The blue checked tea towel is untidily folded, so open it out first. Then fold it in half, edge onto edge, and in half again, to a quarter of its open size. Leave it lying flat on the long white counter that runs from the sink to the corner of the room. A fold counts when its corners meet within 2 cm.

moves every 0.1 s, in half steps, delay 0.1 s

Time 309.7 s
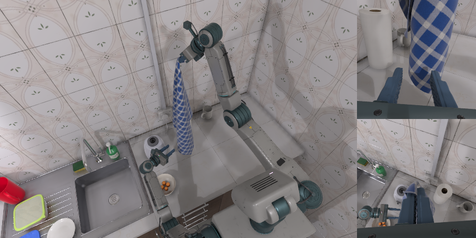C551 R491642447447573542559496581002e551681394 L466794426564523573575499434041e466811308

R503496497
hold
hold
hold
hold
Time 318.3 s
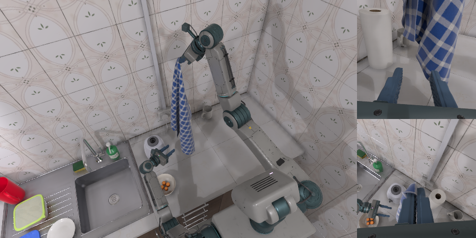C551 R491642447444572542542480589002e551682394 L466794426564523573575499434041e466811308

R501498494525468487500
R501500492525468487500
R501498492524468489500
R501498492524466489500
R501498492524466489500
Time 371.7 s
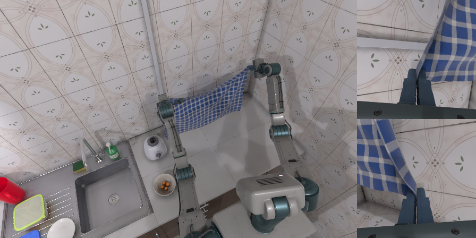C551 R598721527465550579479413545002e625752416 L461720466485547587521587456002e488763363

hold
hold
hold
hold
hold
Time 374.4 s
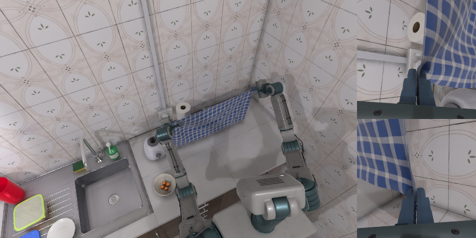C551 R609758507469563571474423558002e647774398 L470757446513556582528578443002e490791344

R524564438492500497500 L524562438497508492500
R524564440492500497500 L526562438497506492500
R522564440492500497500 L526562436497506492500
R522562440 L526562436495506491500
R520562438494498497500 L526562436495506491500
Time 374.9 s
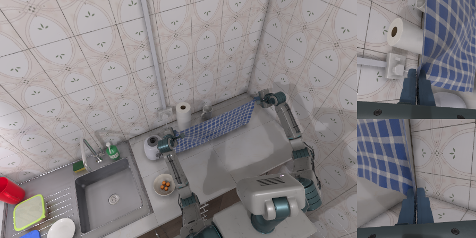C551 R614770496471567568472426561002e660778387 L476769434520557580529575440002e494802333

R522560438494498497500 L526562438495506491500
R524558436492498497500 L526562438497506492500
R524560436492500497500 L526562438497506492500
R522560436492500497500 L524562438497506492500
R522560438494500497500 L524562438497506492500
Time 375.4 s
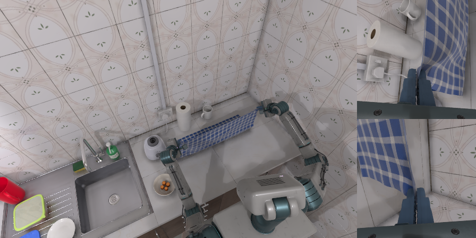C551 R618781485471570565471429564002e674777375 L480780424525557578531572437002e499810321

R522562438494500497500 L522562440495506491500
R524564438494500497500 L524562440495506491500
R524564438494500497500 L523562442495506493500
R526564438494500497500 L525560442497506494500
R526560438494500497500 L523560442497506494500
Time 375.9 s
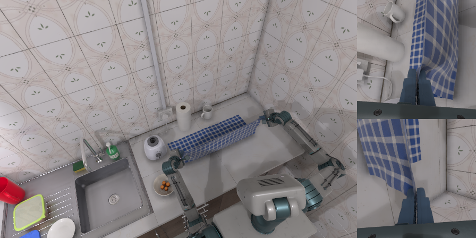C551 R623796473473573563470432566002e687770364 L486794412531558575532568434002e503816308

R526560438494500497500 L523562442
R524560440 L521564442496502496500
R524560440496498498500 L521564442
R524560440496498498500 L524562440496502496500
R526560440494500497500 L524560440
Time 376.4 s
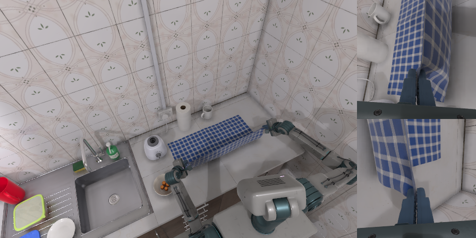C551 R628807463474575561469434568002e697759357 L490805403534559574532566432002e509821293

R526560440 L524562440496502496500
R527558440494500497500 L522566440
R526558438 L522566440496500498500
R526558438 L524564438496502498500
R524562438496500498500 L524562438496502496500
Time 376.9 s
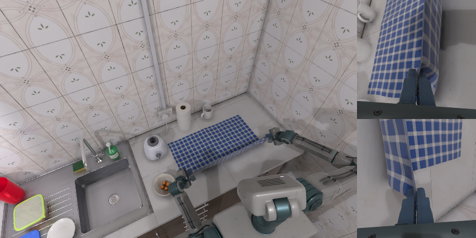C551 R633819452475577559468436570002e702746354 L495818392536559572533564431002e515822278

R526562438496500498500 L526562438
R524562440494500497500 L526562440496500496500
R524562440494500497500 L525562440494500497500
R524562440492500497500 L525562440492500497500
R524562440490500497500 L526562440492500499500
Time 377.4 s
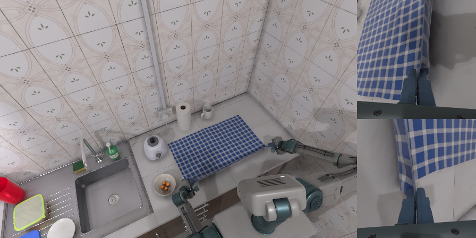C551 R638832441476579557467438572002e704744351 L500830381538560570534562429002e521821264

R521552448 L521554446492500499500
R516540457494500497500 L516542455492498499500
R511524471496500498500 L509526471
hold
hold
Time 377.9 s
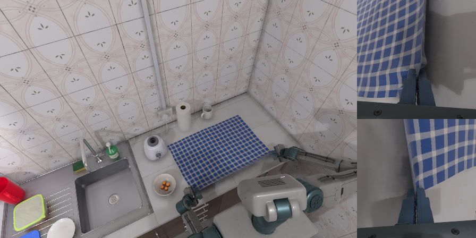C551 R642841433477581553466442574002e704747347 L504840372537563568535558426002e526819256

hold
hold
hold
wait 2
L498498498
hold
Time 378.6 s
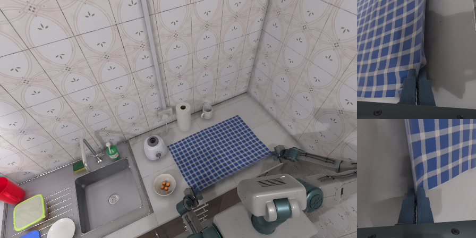C551 R642841433477582553466442574002e704747347 L504840372537564567535558426002e526819256

hold
L498498498 E499508
E496528
E493552
E492565
E493555
hold
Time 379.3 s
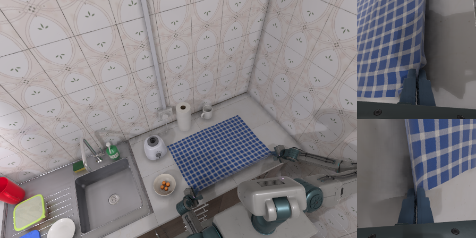C551 R642841433477582553466442574002e704747346 L504840372537564567535558426002e526819256

hold
hold
hold
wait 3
R500498496502500500500 L498498496504500500500
R500498496506500502500 L496498494506498504500
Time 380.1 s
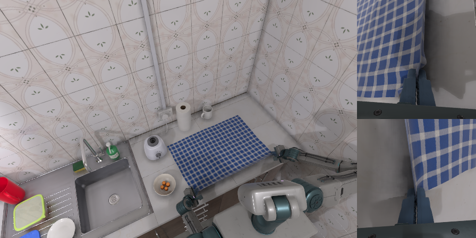C551 R642841433477582553466442574002e704747346 L504840372537564568535558426002e526819256

R500500492512500505500 L497500490510498507500
R503500490516500507500 L499502488511496511500
R503500488518500507500 L499502486513496511500
R503500486518500507500 L499504484515494513500
R503500488520500507500 L497502486515494513500
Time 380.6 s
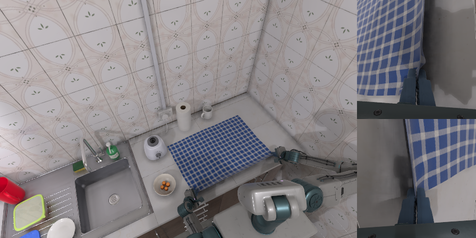C551 R642842432474575560469434569002e705745345 L504840370532560573533565432002e530817251

R501500488520500509500 L497502486515494513500
R503502488520500509500 L497500488512496509500
R501500488518500509500 L499500490508498506500
R501500490514500505500
hold
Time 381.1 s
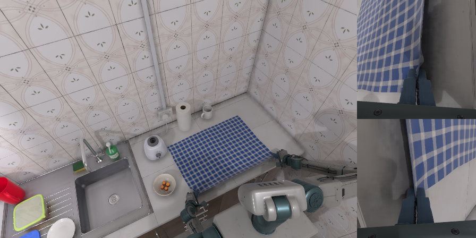C551 R643842430470566569473425560002e706748340 L504841369526557578530572437002e533815247

L498498498502500500500
hold
hold
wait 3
R500498500
hold
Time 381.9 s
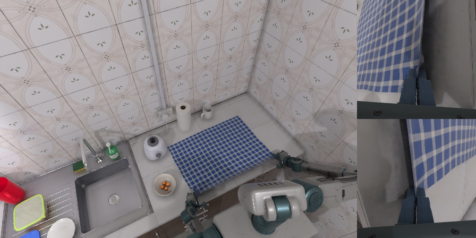C551 R643843429470565570473424559002e706749339 L504841369526556578530572438002e534815247

hold
R500498500
hold
hold
hold
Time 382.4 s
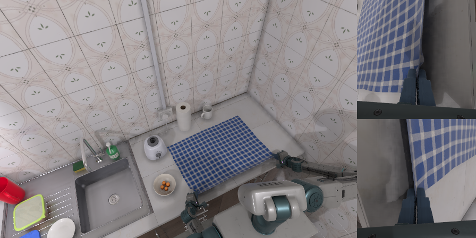C551 R643843430470565570473424559002e706749339 L504841369526556578530572438002e534815247

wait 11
R500496498500500500514 L498498498500500500514
R500496498500500500508 L498498498500500500508
hold
hold
hold
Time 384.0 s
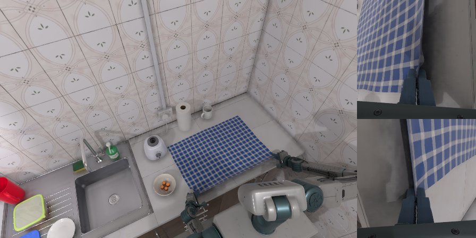C551 R643843430470565570473424559010e706749339 L504841369526557578530572438002e534815247

R498498498
R498498498500500500497
hold
R498496498500500500506
hold
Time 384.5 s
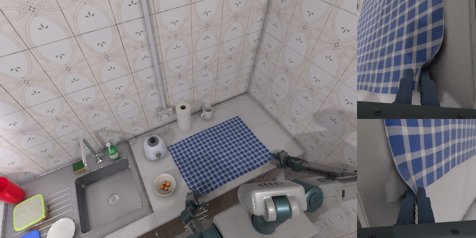C551 R643843430470565570473424559004e706749339 L503841369526557578530572438010e533815247

hold
hold
R500498498502500500497
hold
hold
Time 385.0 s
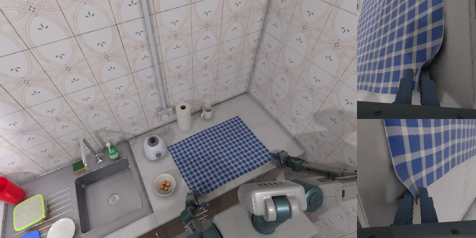C551 R643843430470565570473424559010e706749339 L503841369526557578530572438010e533815247

R498496498
hold
R498496498500500500506
hold
hold
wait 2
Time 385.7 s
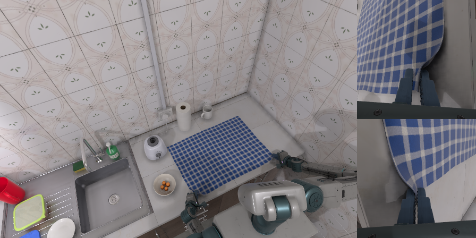C551 R643843430470565570473424559008e706749339 L503841369526557578530572438010e533815247

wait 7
R498498498500500500495 L500498498500500500490
hold
hold
R500496498
hold
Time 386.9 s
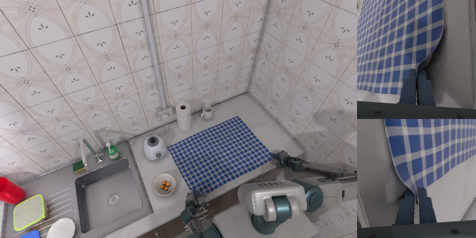C551 R643843430470565570473424559002e706750339 L504841369526557578530572438002e534815247

L498498498
hold
hold
hold
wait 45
R498490504498502496500 L496492502500500498500
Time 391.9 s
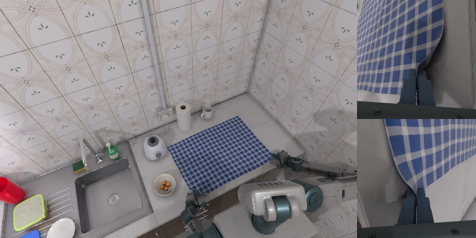C551 R643843430470565570473424559002e706749339 L504841369526557578530572438002e534815247

R495482510496506492500 L494484508498502498500
R493470520493510486500 L489472517498504496500
R489462525491512481500 L487464523496504494500
R488456531487514477500 L484458529494504494500
R488452531487514477500 L484454531494504492500
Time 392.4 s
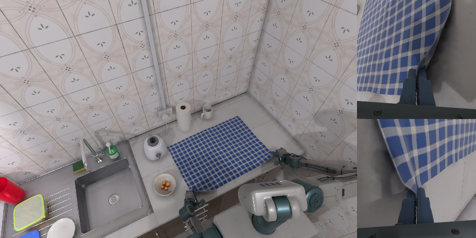C551 R642837435482571568470430565002e705747343 L502835373529557576531570436002e530817251

R488448531487514477500 L482448533494506494500
R486444531489512479500 L482446535496506494500
R484440537495510484500 L482442539
R482436541 L482440543500502496500
R481432547504506496500 L479436547
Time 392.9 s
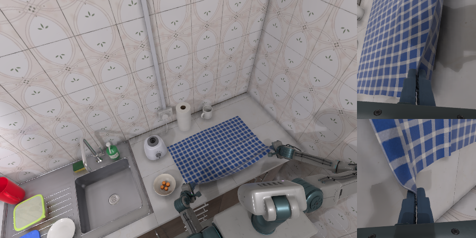C551 R639827442494576565467437570002e703752347 L498825380534558574532568433002e522821263

R479428551506504498500 L479432549502502498500
R479426555508504500500 L477428551
R477424555508502500500 L477426553502502498500
R477422555508502500500 L475426555502502498500
R477422555508502498500 L477424557
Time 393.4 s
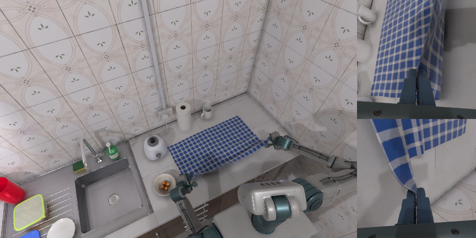C551 R635813453496573569468434568002e700755352 L494812391535557575531568434002e514822278

R477422555508504498500 L477422557504502498500
R477420557508504498500 L479420557
R477420557508504500500 L479418557
R477418557508502500500 L477418557502502500500
R479416557508502500500 L477418557502502500500
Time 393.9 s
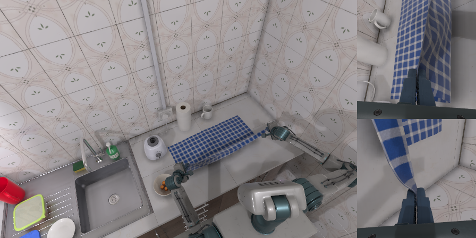C551 R631800463498570572470431566002e693766357 L490799401536555575531569434002e506820295

R479414555508502500500 L475420557
R481414553510502501500 L477420553504502498500
R483416551510502501500 L477418551
R483418551510502501500 L479418547504500500500
R481418551510500503500 L481416547506498502500
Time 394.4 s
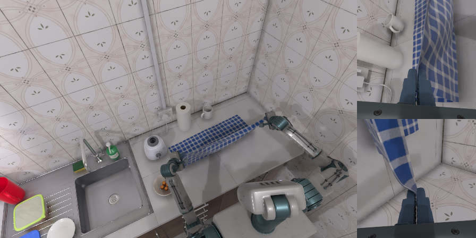C551 R627784474498566575471428563002e683774366 L486784412537554576531570435002e497815312

R483418551508500504500 L483416549506498504500
R485418551508498504500 L483416551508498506500
R485416549510498505500 L485414551508496506500
R485416547510498505500 L485416551508496506500
R483414547510498505500 L487414549506496504500
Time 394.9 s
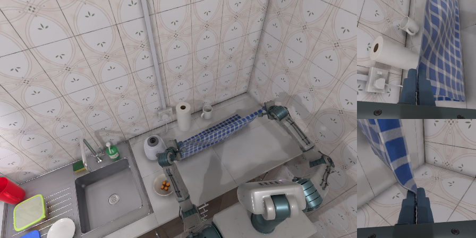C551 R624768485495561579473423558002e673776377 L482766424533552579529574439002e493807327

R485416547510498507500 L488416545506496504500
R485414547510498507500 L490414544506498504500
R487412547510498507500 L490414544508498506500
R492410544510498505500 L492412544508498506500
R494408540510498505500 L494412542508496506500
